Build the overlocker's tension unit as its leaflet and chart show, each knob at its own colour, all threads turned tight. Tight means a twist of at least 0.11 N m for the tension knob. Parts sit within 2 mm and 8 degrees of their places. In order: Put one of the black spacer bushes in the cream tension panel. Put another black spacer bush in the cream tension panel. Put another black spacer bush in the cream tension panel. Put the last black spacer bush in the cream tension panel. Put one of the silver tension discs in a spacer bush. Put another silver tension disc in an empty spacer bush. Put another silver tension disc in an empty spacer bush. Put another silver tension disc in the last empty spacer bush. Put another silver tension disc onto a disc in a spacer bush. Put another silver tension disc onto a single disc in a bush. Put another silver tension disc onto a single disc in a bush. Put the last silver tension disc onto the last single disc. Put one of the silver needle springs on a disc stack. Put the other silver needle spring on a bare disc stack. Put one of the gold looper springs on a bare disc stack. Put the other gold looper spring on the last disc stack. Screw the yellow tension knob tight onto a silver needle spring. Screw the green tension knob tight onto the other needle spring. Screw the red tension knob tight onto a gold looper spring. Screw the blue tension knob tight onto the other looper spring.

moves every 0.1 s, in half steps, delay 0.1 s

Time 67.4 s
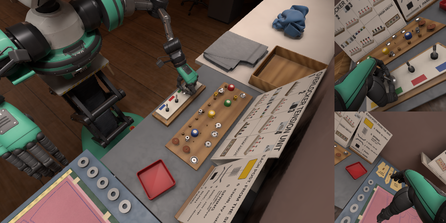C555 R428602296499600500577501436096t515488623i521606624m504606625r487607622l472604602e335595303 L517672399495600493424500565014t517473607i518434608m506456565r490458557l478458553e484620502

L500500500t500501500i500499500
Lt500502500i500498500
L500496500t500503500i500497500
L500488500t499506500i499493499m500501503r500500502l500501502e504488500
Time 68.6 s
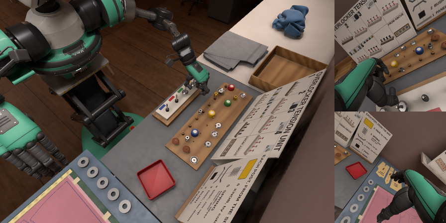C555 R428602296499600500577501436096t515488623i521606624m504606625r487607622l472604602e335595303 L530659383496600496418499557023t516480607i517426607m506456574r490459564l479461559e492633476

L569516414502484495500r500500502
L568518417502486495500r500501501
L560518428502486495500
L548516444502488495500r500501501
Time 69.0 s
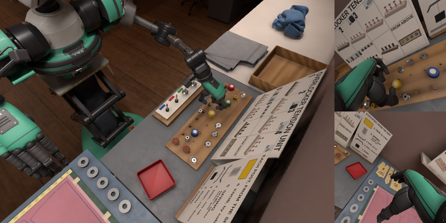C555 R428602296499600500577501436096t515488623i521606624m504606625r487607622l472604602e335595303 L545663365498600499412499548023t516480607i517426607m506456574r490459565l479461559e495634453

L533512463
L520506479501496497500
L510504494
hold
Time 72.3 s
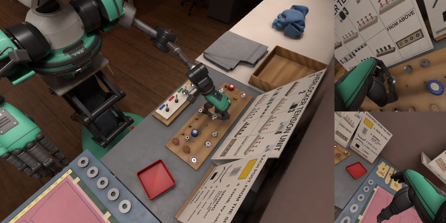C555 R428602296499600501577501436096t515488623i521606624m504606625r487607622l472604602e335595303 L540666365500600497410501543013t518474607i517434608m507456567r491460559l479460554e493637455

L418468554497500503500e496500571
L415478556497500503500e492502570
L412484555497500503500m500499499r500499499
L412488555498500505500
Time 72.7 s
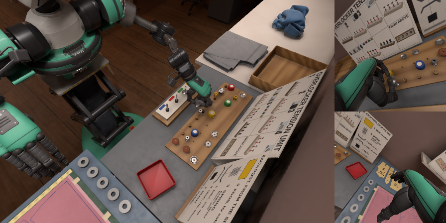C555 R428602296499600501577501436096t515488623i521606624m504606625r487607622l472604602e335595303 L524661375499600494410502543013t518474607i517434608m507456564r490459558l479459553e491637470

L417492555498500505500
L428498546
L443500536499500503500
L465500521
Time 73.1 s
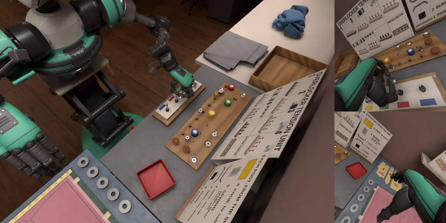C555 R428602296499600501577501436096t515488623i521606624m504606625r487607622l472604602e335595303 L509660385497600492409501542014t518474607i517434608m506455564r490459558l479459552e488637482

L483502511
L493500505
hold
L500500500
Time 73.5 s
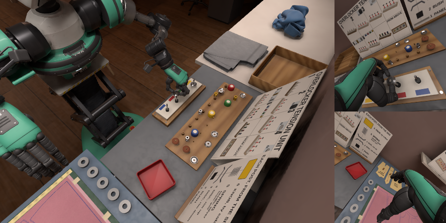C555 R428602296499600500577501436096t515488623i521606624m504606625r487607622l472604602e335595303 L506660386497600492409500542014t518474607i517434608m506455564r490459558l479459552e487636483

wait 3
L500502500
L500504500
L498508501
L498508501
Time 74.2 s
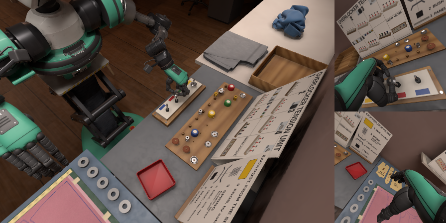C555 R428602296499600500577501436096t515488623i521606624m504606625r487607622l472604602e335595303 L506661386497600492409500542014t518474607i517434608m506455564r490459558l479459552e487636483

L500508500
L501508502
L500508500t499497498i501505498r500499499
L500508500
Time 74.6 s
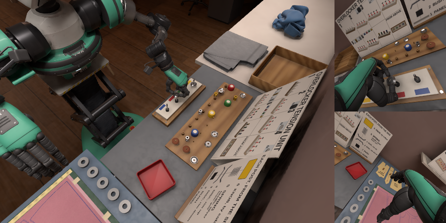C555 R428602296499600500577501436096t515488623i521606624m504606625r487607622l472604602e335595303 L506663386497600492409500542014t518474607i517434608m506455564r490459558l479459552e486637484

L500510500
L498510501
L500510500
L500512500
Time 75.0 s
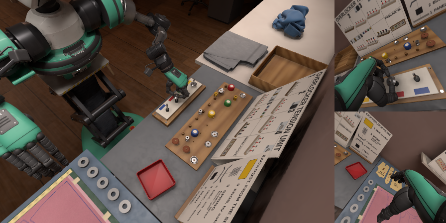C555 R428602296499600500577501436096t515488623i521606624m504606625r487607622l472604602e335595303 L506665386497600492409500542014t517474607i518434608m506455564r490458557l479459552e486637484

L500512500
L500510500
L500510500
L500510500
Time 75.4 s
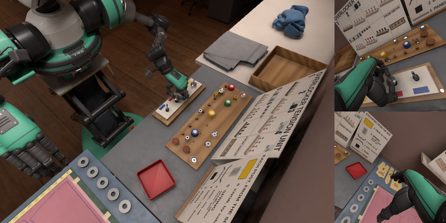C555 R428602296499600500577501436096t515488623i521606624m504606625r487607622l472604602e335595303 L506668386497600492409500542014t517474607i518434608m506455564r490458557l479459552e485638485

L500512500
L500512500
L499510503
L498510501
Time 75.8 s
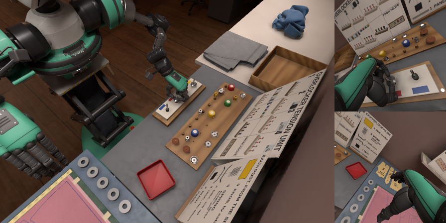C555 R428602296499600500577501436096t515488623i521606624m504606625r487607622l472604602e335595303 L506671386497600492409500542014t517474607i518434608m506455564r490458557l479459552e484638485

L500510500
L500506500
L500502500
hold
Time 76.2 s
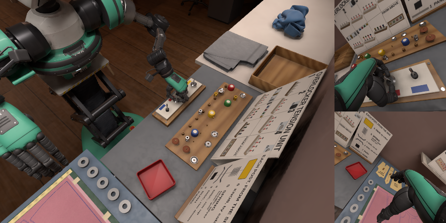C555 R428602296499600500577501436096t515488623i521606624m504606625r487607622l472604602e335595303 L506672386497600492409500542014t517474607i518434608m506455564r490458557l479459552e484639486

hold
L500502500t499498499i500503499
Lt500500501i500501500
Lt500501500i500499500
L500500500t500502500i500498500
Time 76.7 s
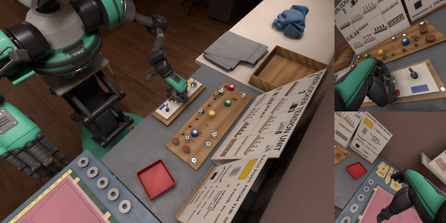C555 R428602296499600500577501436096t515488623i521606624m504606625r487607622l472604602e335595303 L506672386497600492409500542014t517474607i517434608m506455564r490458557l479459552e484639486

L500496500t500503500i500497500
L500490500t499505500i499494500m500501503r500500502l500500502
L500474500i499494500m500501506l500500503e509488501
L503458497t500503499m500500506r500502506l500501503
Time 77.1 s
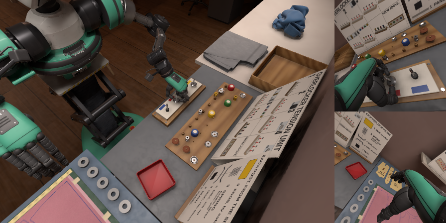C555 R428602296499600501577501436096t515488623i521606624m504606625r487607622l472604602e335595303 L506670386497600492409500542022t516479607i517428608m507456567r490458559l478459554e485638485

L515448479500492500500m500500506l500500503
L527450455503484501500m500500504r500500503l500500502
L540468432504476500500m500500503r500500502l500500502
L547488418504472500500r500500502
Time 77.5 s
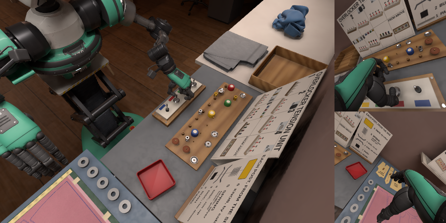C555 R428602296499600500577501436096t515488623i521606624m504606625r487607622l472604602e335594303 L512661378497600493405499532024t517480606i516426608m506456573r490459564l478459557e489640470

L549500413504470499500
L551504413504470499500r500500502l500500501
L552508414504470499500
L552512414503470497500l501501501e497474391
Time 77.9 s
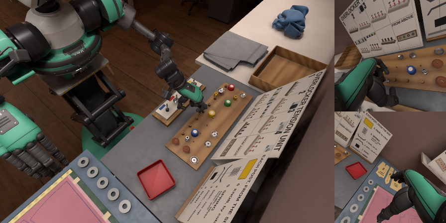C555 R428602296499600500577501436096t515488623i521606624m504606625r487607622l472604602e335594303 L523661359498600496401498511024t517480606i516426608m506456574r490460566l478460558e490640444

L552514414503470497500l501501501
L552514416503470497500
L544512426501474497500
L534508441501480497500
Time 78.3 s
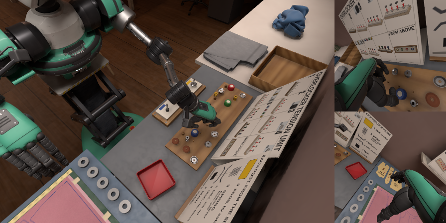C555 R428602296499600500577501436096t515488623i521606624m504606625r487607622l472604602e335595303 L533664341499600499400499490024t517480606i516426608m506456574r490460566l479461559e486631421

L524506462501488497500
L513504480499492498500
L508504493499496498500
L504500499
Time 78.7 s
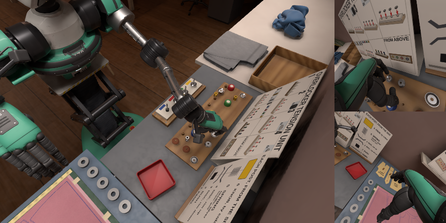C555 R428602296499600500577501436096t515488623i521606624m504606625r487607622l472604602e335595303 L537665336500600500401500483024t517480606i516426608m506456574r490460566l479461559e483625412

hold
hold
L502528499
L503556497
L500568496
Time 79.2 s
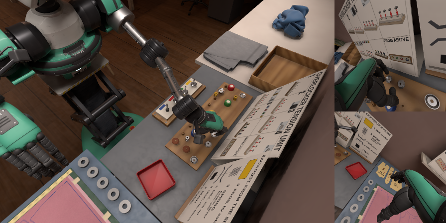C555 R428602296499600500577501436096t515488623i521606624m504606625r487607622l472604602e335595303 L537671335500600500401500483024t517480606i516426608m506456574r490460566l479461559e482626412

L501562497
L500544500
L500522500
L500508500
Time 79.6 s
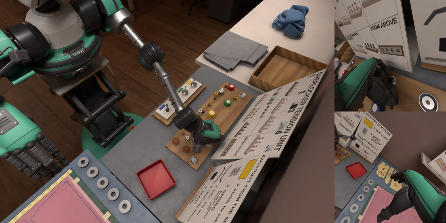C555 R428602296499600501577501436096t515488623i521606624m504606625r487607622l472604602e335595303 L537680335500600500401500484024t517480606i516426608m506456574r490460566l479461559e479628411

hold
hold
Lt500498500i501503500
Lt500496500i501505500
Lt500496500
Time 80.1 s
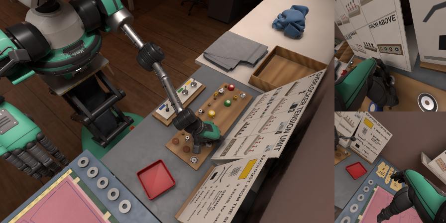C555 R428602296499600500577501436096t515488623i521606624m504606625r487607622l472604602e335595303 L537681335500600500401500483021t517478606i517429608m506456574r490460566l479461559e479628411

Lt500496500i500505500
Li500505500
Lt500498500i500505500
Lt501498500i501505500
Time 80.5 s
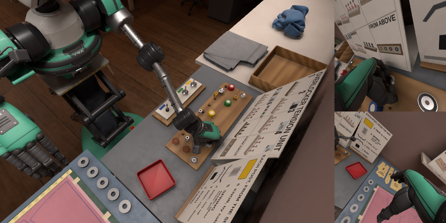C555 R428602296499600501577501436096t515488623i521606624m504606625r487607622l472604602e335595303 L537681335500600500401500483014t517475606i517434608m507456574r490460566l479461559e479628411

Lt500501500i500501500
Lt500498499i500503499m500500498r500500498l500500499
Lt500497498i501503498m500500497r500500497l500500497
Lt500495498i501504498m500500497
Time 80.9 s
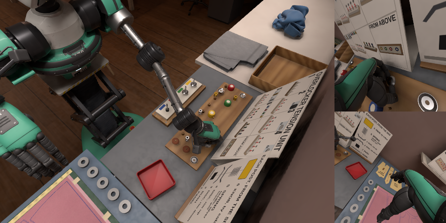C555 R428602296499600500577501436096t515488623i521606624m504606625r487607622l472604602e335595303 L537681335500600500401500484014t517475607i517435608m507456573r490460565l479461559e479628411

Li501505498m500500497r500500497l501500497
Lm500500497r500500497
Lm500500497r500500497l501499498
Lm500500497r500500497l500500498
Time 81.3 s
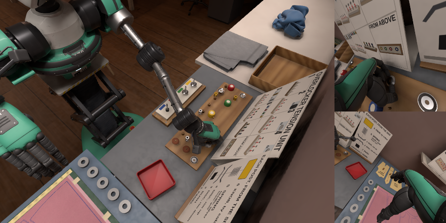C555 R428602296499600500577501436096t515488623i521606624m504606625r487607622l472604602e335595303 L537681335500600500401500484014t517474607i518434608m507456568r490460561l479460555e479628411

L501498502
L501488502m500500497r500499498l500499498
L499474503
L492456507498510501500
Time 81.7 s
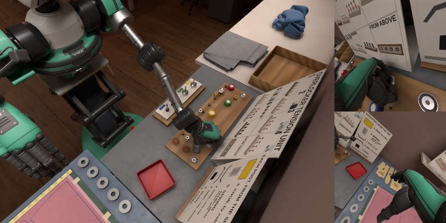C555 R428602296499600501577501436096t515488623i521606624m504606625r487607622l472604602e335595303 L537679335500600500401500483014t517474607i518434608m507456565r491459559l479460553e480628411

L480446519498520501500r499499499e532520554
L465448536498530501500
L450454548496536501500
L441462556496536501500
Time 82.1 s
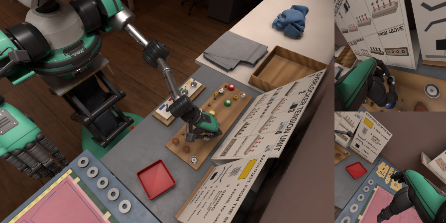C555 R428602296499600501577501436096t515488623i521606624m504606625r487607622l472604602e335595303 L530667342500600498400500504014t517474607i518434608m507456564r490458558l479459552e487635427

L435470559496536501500
L436476560497538503500
L436482560499538503500e510514589
L434486561499538503500e507508588
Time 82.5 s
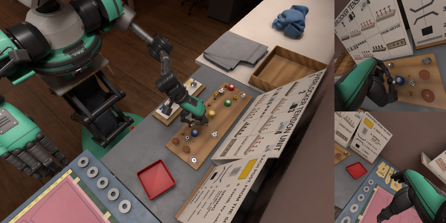C555 R428602296499600501577501436096t515488623i521606624m504606625r487607622l472604602e335595303 L518662353499600495404500527014t517474607i518434608m507456564r490458558l479459552e489641446

L432490562497538503500e504506589
L432494562497536503500e499502589
L436496560497536503500
L445498550499532503500
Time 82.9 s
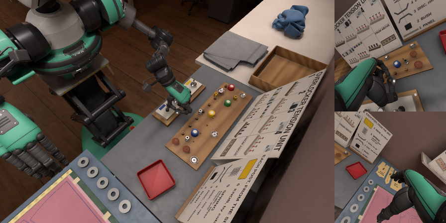C555 R428602296499600501577501436096t515488623i521606624m504606625r487607622l472604602e335595303 L504660366497600494414500552014t517474607i518434608m507456564r490458558l479459552e489641465

L457500539499524503500
L473500524499514503500
L486500512501508502500
L495500504500504500500
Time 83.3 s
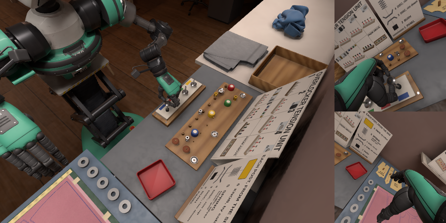C555 R428602296499600501577501436096t515488623i521606624m504606625r487607622l472604602e335595303 L496660373495600493424500564014t517474607i518434608m507456564r490458558l479459552e488640474

hold
hold
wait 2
L500502500
L499504503
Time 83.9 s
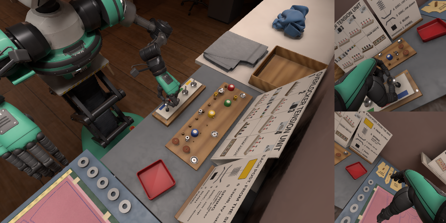C555 R428602296499600500577501436096t515488623i521606624m504606625r487607622l472604602e335595303 L496660373495600493424500565014t517474607i518434608m507456564r490458558l479459552e488640474

L499506503
L500506500
L500508500
L500508500
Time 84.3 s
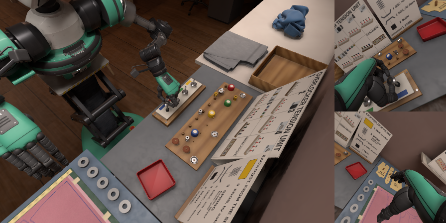C555 R428602296499600500577501436096t515488623i521606624m504606625r487607622l472604602e335595303 L496662374495600493424500565013t517474607i518434608m507456564r490458558l479459552e488640475

L500508500
L498510501
L498510501
L500512500
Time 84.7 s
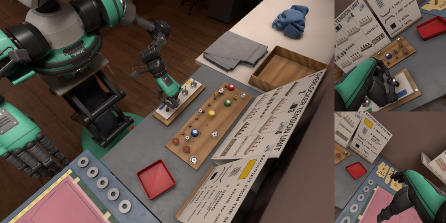C555 R428602296499600500577501436096t515488623i521606624m504606625r487607622l472604602e335595303 L495664374495600493424500565013t517473607i518434608m507456564r490458558l479459552e487640475

L500512500t500498499i501506497r500499499
L500510500
L500510500
L500510500
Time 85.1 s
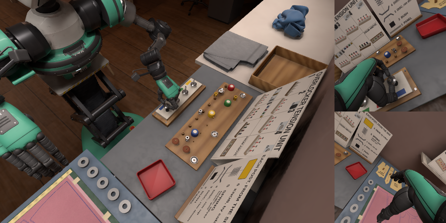C555 R428602296499600500577501436096t515488623i521606624m504606625r487607622l472604602e335595303 L496667374495600493424500565013t517474607i518434608m507456564r490458557l479459552e487641476

L501510502
L501512502
L500512500
L500510500
